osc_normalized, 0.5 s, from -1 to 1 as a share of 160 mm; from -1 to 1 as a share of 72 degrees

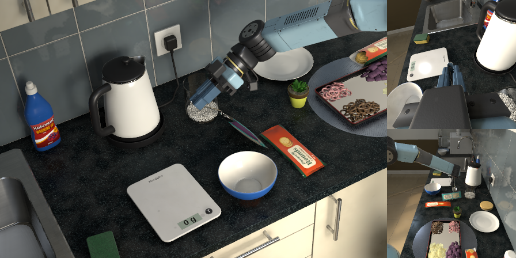R 542 -664 177, 85 -1 -53, -1 -100 0, 12. Camera 1089 509 1245, -31 -68 -67, -88 47 -8

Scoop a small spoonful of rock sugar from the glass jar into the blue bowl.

[-0.030, 0.011, 0.201, 0.000, 0.000, 0.000, 1.00]
